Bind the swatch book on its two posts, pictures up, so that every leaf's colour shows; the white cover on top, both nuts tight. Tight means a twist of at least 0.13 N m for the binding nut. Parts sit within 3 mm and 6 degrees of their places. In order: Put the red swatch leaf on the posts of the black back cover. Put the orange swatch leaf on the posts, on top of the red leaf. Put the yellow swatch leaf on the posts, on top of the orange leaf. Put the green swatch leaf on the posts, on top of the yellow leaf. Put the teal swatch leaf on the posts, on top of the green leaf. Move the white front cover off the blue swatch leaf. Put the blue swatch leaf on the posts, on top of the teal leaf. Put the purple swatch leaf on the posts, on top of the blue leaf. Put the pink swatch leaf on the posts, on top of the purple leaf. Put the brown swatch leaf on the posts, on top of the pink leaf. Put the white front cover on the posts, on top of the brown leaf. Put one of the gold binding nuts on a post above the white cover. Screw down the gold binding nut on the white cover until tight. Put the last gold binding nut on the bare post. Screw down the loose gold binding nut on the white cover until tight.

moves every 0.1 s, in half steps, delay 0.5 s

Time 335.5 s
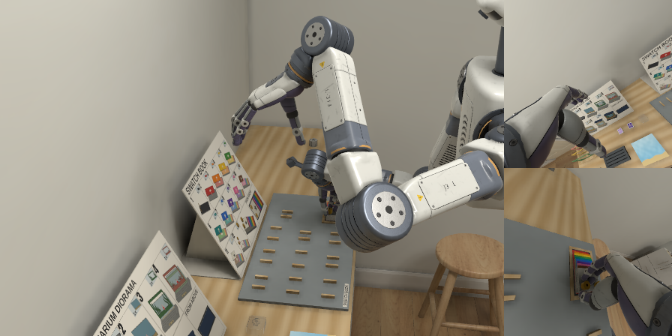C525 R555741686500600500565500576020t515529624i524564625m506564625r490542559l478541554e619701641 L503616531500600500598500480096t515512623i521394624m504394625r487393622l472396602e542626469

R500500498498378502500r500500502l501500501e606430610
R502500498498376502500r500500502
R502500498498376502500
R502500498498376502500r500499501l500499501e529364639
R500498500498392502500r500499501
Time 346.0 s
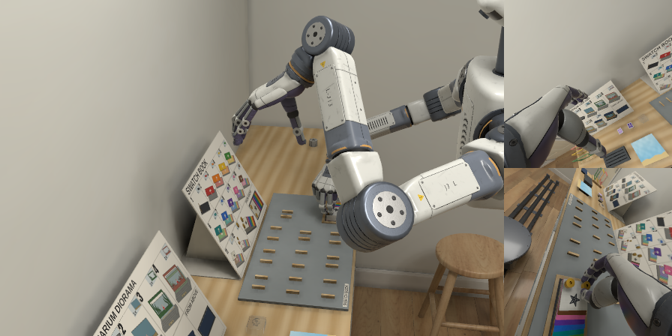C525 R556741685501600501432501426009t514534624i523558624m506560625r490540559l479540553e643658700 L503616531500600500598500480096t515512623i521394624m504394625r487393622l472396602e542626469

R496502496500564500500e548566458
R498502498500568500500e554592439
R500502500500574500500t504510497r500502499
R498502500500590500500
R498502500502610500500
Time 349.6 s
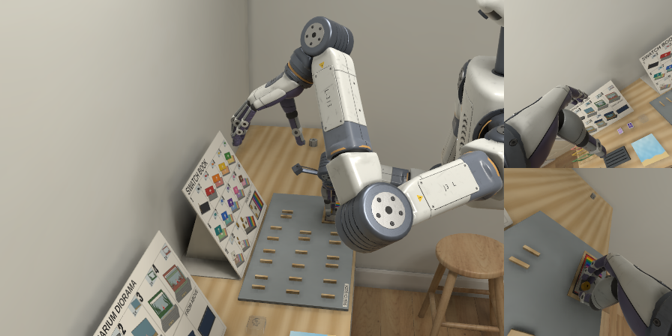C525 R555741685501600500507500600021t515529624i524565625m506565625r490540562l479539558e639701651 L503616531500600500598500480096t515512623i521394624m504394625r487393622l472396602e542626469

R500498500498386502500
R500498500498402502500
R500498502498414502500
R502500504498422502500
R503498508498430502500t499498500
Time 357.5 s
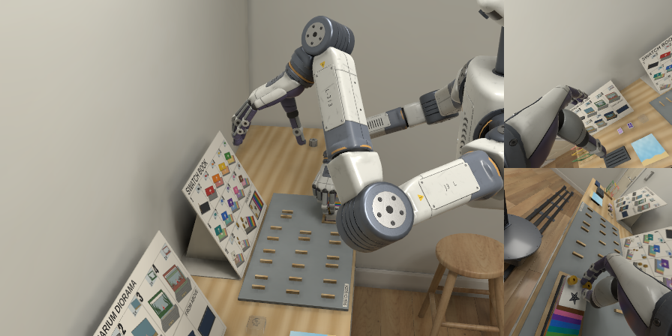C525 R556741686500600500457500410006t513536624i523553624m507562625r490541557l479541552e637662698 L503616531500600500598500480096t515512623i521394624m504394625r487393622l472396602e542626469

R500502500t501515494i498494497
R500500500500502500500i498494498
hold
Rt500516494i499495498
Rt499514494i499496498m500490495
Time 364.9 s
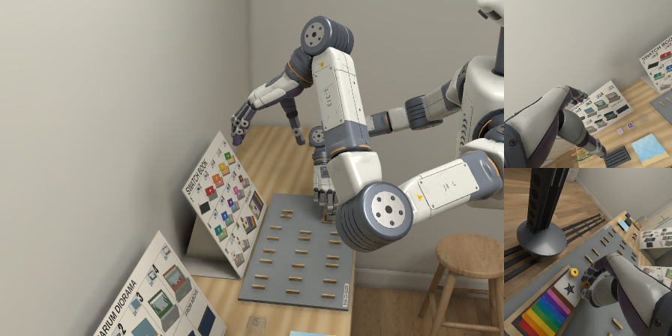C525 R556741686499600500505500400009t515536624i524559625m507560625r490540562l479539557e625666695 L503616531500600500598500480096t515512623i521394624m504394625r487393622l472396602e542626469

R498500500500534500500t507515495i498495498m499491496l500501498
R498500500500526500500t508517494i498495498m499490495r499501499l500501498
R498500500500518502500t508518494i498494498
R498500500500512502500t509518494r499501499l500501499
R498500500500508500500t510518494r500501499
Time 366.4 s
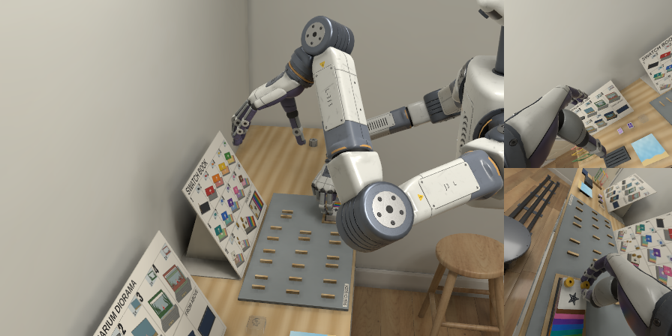C525 R556741686500600500448500415007t513536624i524560625m506557624r490543556l478542551e639661698 L503616531500600500598500480096t515512623i521394624m504394625r487393622l472396602e542626469

Rt500498500i500502500m501503500
Rt500496500i500504500m500505500
Rt501494500i499506500m500507501r500499502l500499501
Rt502494500i500504500m500508501r500498504l500500503
R500500500t502496500i500501500m500504501r500499505l501499504
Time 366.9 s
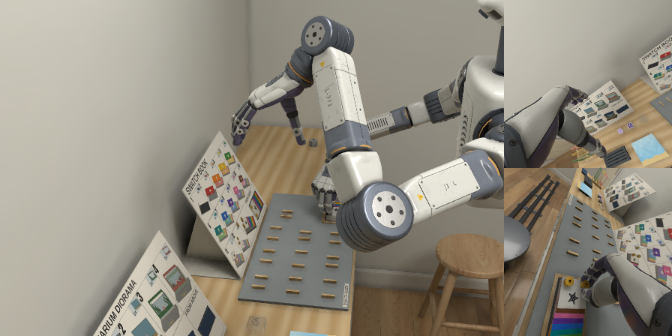C525 R556741686499600500448500415008t513536624i524560625m506557624r490543556l478542551e639661698 L503616531500600500598500480096t515512623i521394624m504394625r487393622l472396602e542626469

Ri500499500r500499506l501499504
Rt501500500r500499505l501499504
Rr500499504l501499504
Rl501499503
hold
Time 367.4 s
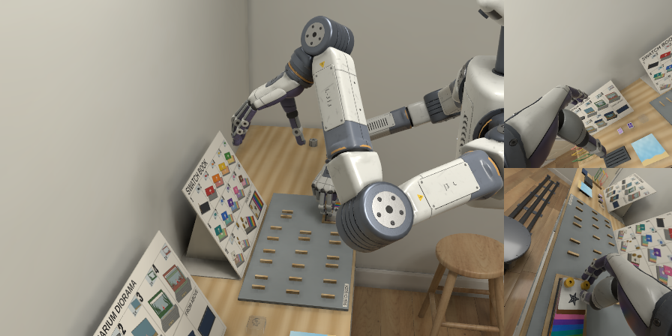C525 R556741686500600500448500415022t514529624i524566626m506565625r490541559l478541553e639661698 L503616531500600500598500480096t515512623i521394624m504394625r487393622l472396602e542626469

hold
hold
hold
hold
hold
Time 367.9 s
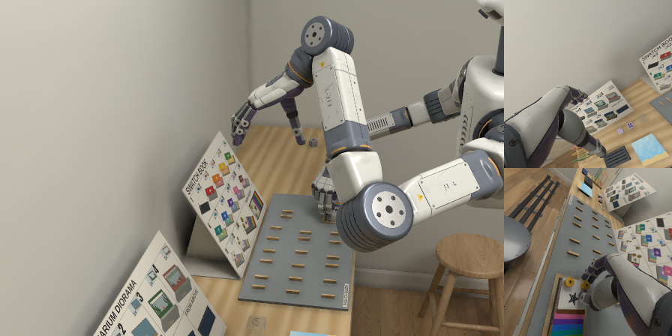C525 R556741686500600500448500415022t515528624i524565626m506565625r491540566l479539559e639662698 L503616531500600500598500480096t515512623i521394624m504394625r487393622l472396602e542626469

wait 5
R500498500500470500500
R502498500500442500500
R500498500500424500500
R500498500500428500500t500505500i500494500m500496500
R498498500500452500500
R500498500500478498500i500494500m500496500
Rt500504500i500495500m500496500
R502500500500504500500t500504500i500499499m500496500
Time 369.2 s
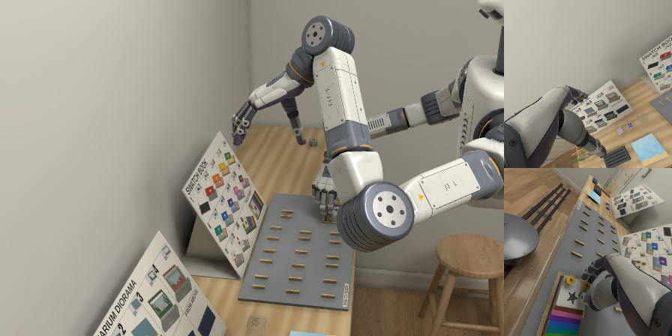C525 R556741686499600500470500405022t515528624i524565626m506565625r490540566l479539559e632664696 L503616531500600500598500480096t515512623i521394624m504394625r487393622l472396602e542626469

R500502500500520500500t500499500i499499499m500495500
R500502500500538500500t501509497i498494498m500497498
R500502500500544500500t502518493i498489497m500494496r500500497l500500498e539488512
R502502500500542500500t503526489i497486495m500491494
R500500500500538500500l501500497
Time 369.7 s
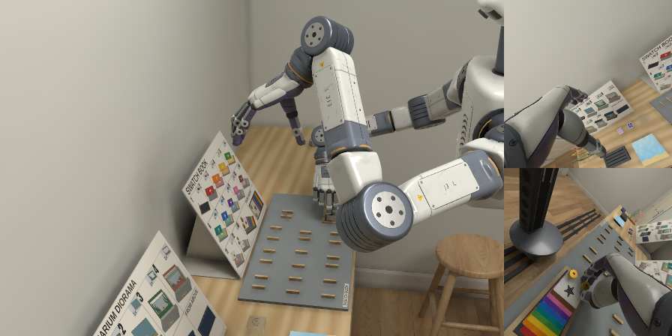C525 R556741686500600500498500400011t515533625i524558626m506560625r490540566l479539559e627665695 L503616531500600500598500480096t515512623i521394624m504394625r487393622l472396602e542626469

R500500500500534500500t506523491m499489495r500500497
R498500500500526502500m499488495l501501498
R498500500500518502500t509523491r500500497l500500498
R498500500500512500500
R498500500500510500500t510524491i498489496r500500497l500500498
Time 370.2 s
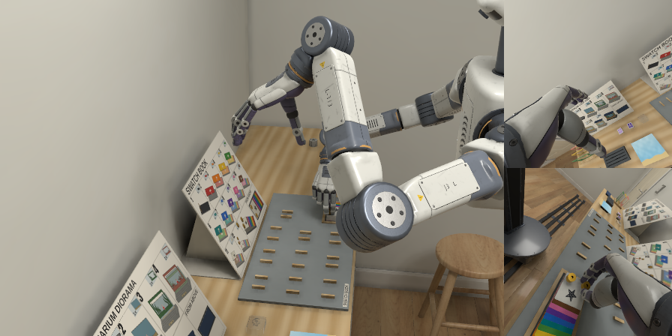C525 R556741686500600500468500405007t512535623i524556625m507560624r491540563l479539557e635663697 L503616531500600500598500480096t515512623i521394624m504394625r487393622l472396602e542626469

R498502500500508500500
R498502500500506500500
R498502500500504500500t511523491r499501498l500501498
hold
R498502500500502500500t512522491i498490496
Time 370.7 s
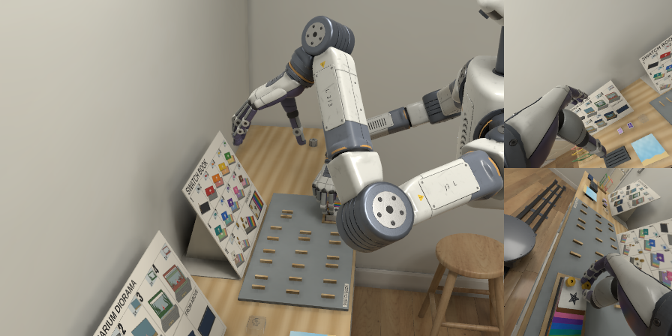C525 R556741686500600500452500412007t510535623i523556625m506560625r491540560l479539554e638662698 L503616531500600500598500480096t515512623i521394624m504394625r487393622l472396602e542626469

Rt512521492i498491496m499488495r500502499l500501499
Rt512521492
Rt512521492
Rr500501500
Rt505511497i498496499m499494498
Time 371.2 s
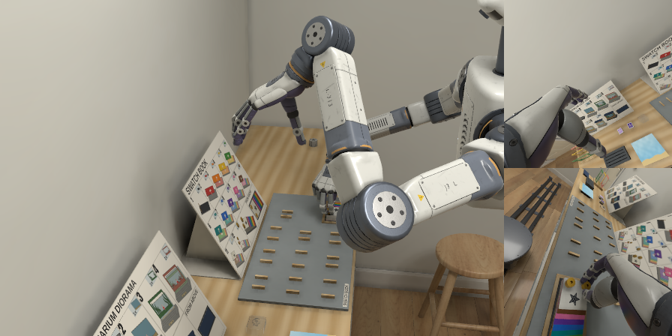C525 R556741686500600500449500414007t512535624i525555625m507560625r490541556l478541551e639662698 L503616531500600500598500480096t515512623i521394624m504394625r487393622l472396602e542626469

Rt492496501i501503501m500502501r500499500
Rt491489503i502506502m501505501r500499500
Rt490489502i502508501m501506500
R500502502t495492500i500509500r500499504l501499504
Rt499495500i499509500r500499505l500498505
Ri499506500r500499505
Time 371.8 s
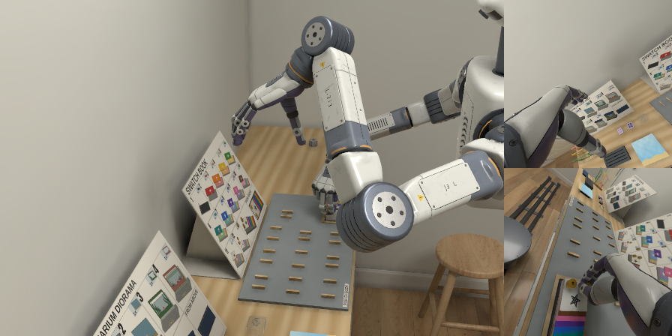C525 R556741685500600500448500414000t523541622i523552624m506559625r490542556l478542551e639662698 L503616531500600500598500480096t515512623i521394624m504394625r487393622l472396602e542626469

Ri499502500r500500506l501499504
Rt501500500l501499504
Rl501499503
Rl500500502
Rr499500501
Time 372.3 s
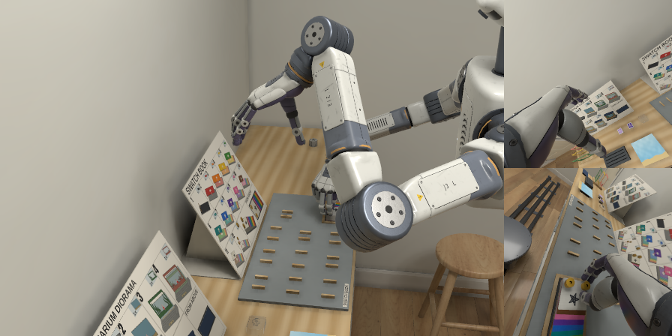C525 R556741686500600500448500414021t514529624i524565625m507565625r490540561l478540555e639662698 L503616531500600500598500480096t515512623i521394624m504394625r487393622l472396602e542626469

hold
hold
hold
hold
hold
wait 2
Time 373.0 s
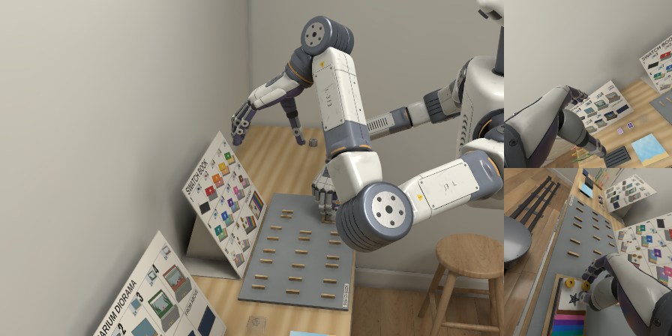C525 R556741686500600500448500414021t515529624i524565625m507565625r490540566l479539560e639662698 L503616531500600500598500480096t515512623i521394624m504394625r487393622l472396602e542626469

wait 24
R500492500
R500486500
R500480500
R502480500
R500484500
R500488500t500493500i500507500m500507500
R500484500t500486500i500514500m500514500
R500474502
R504452504
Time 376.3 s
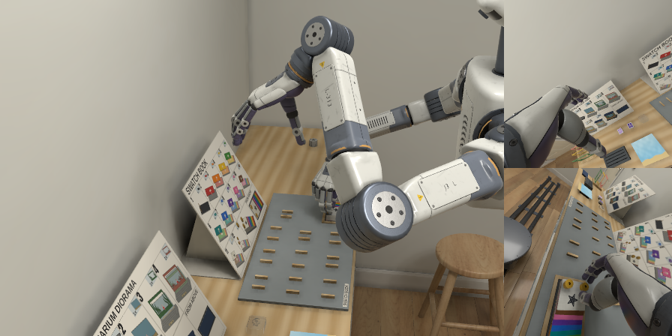C525 R556738686500600500448500414021t515529624i524565625m507565625r490540566l479539560e640660699 L503616531500600500598500480096t515512623i521394624m504394625r487393622l472396602e542626469

R511432509
R526420523
R539416534
R544424540e534402525
R543434538
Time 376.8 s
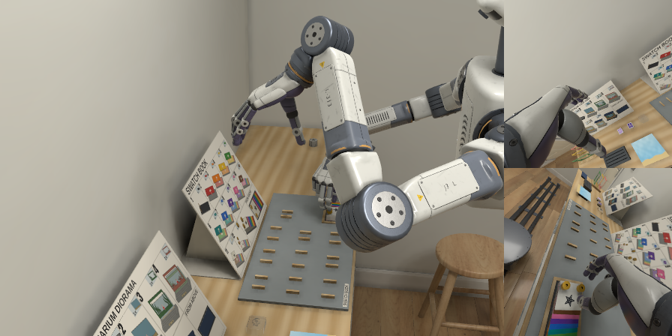C525 R556733686500600500448500414047t515516624i524578625m507578625r490540566l479539560e641656701 L503616531500600500598500480096t515512623i521394624m504394625r487393622l472396602e542626469

R537448530
R530456521
R523468514
R515476509
R509486507
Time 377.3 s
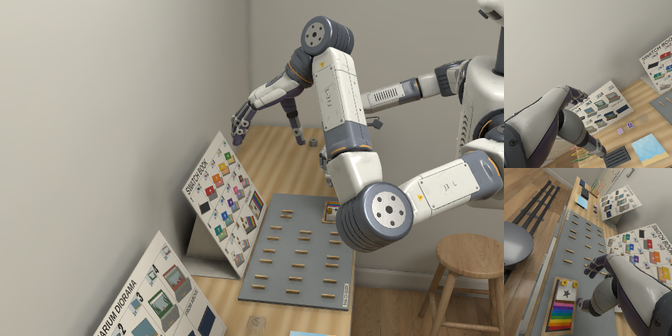C525 R564714693500600500448500414049t515515624i524579625m507579625r490540566l479539560e649635707 L503616531500600500598500480096t515512623i521394624m504394625r487393622l472396602e542626469

R506492505
R504496502
hold
hold
hold
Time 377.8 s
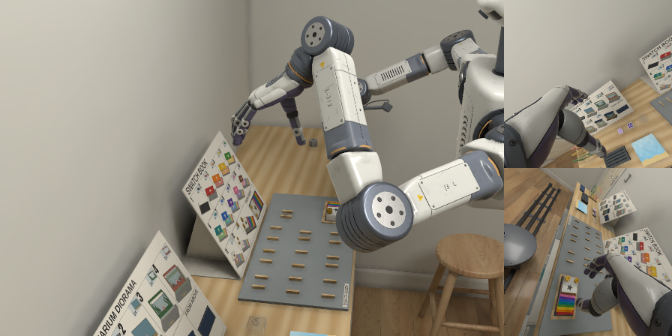C525 R570705697500600500448500414049t515515624i524579625m507579625r490540566l479539560e650620708 L503616531500600500598500480096t515512623i521394624m504394625r487393622l472396602e542626469

hold
hold
hold
hold
hold
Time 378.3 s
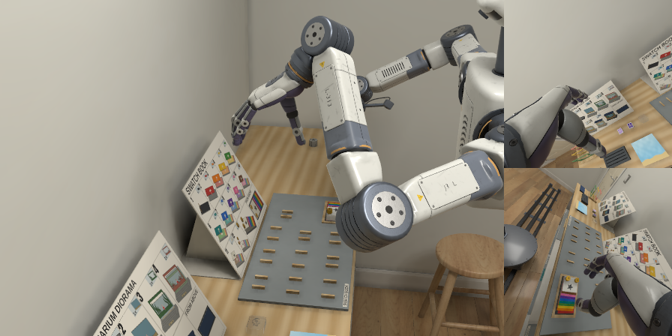C525 R571705697500600500448500414049t515515624i524579625m507579625r490540566l479539560e650619708 L503616531500600500598500480096t515512623i521394624m504394625r487393622l472396602e542626469

hold
hold
hold
hold
hold
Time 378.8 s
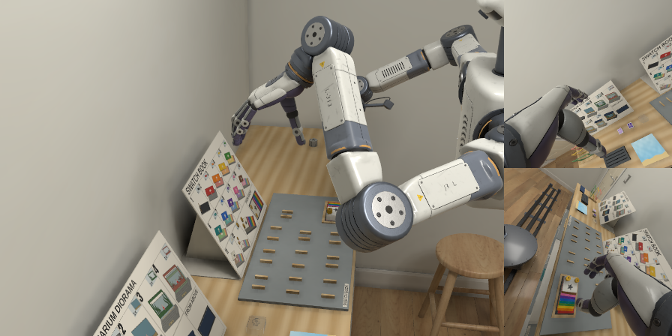C525 R571705697500600500448500414049t515515624i524579625m507579625r490540566l479539560e650619708 L503616531500600500598500480096t515512623i521394624m504394625r487393622l472396602e542626469

hold
hold
hold
hold
hold
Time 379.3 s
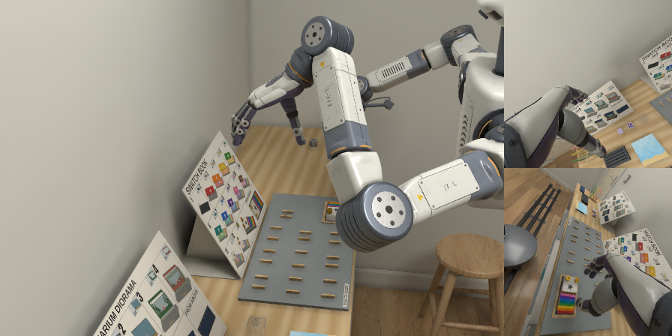C525 R571705697500600500448500414049t515515624i524579625m507579625r490540566l479539560e650619708 L503616531500600500598500480096t515512623i521394624m504394625r487393622l472396602e542626469

done
